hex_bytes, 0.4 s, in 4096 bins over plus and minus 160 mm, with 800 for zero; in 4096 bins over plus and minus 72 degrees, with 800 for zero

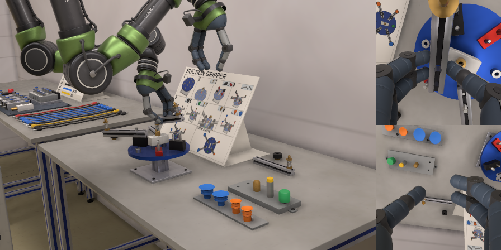R 52 144 1162, 0 100 0, -76 0 65, 30, tips 0 -24 146, 12 23 147, -12 23 147. L -92 322 1369, 30 96 1, -62 20 -76, 14, tips 0 16 144, 12 -16 146, -12 -15 147. Base. Camera 490, -1 25 97, 100 5 0

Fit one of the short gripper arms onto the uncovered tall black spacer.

8017F3805800800800C36800800800800800800800800800A628998A17896E36F4FFF800800800800800800800800800800800800
